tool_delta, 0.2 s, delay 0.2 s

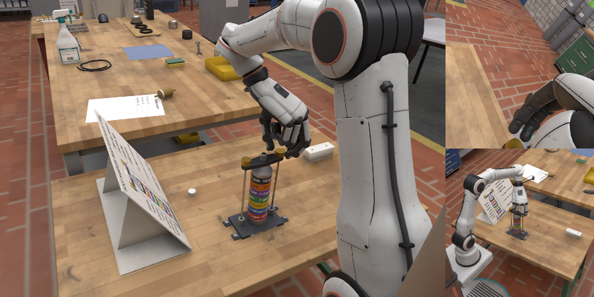R 168 471 733, 0 100 0, 90 0 -44, 31, tips 21 40 176, 34 92 178, 9 92 178, -14 59 90, -30 55 82. Base. Camera 725, 2 55 84, 100 -3 0

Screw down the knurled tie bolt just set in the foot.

R499500502500500500501t500500500i500501500m500500500r500498504l500500501 B500500500
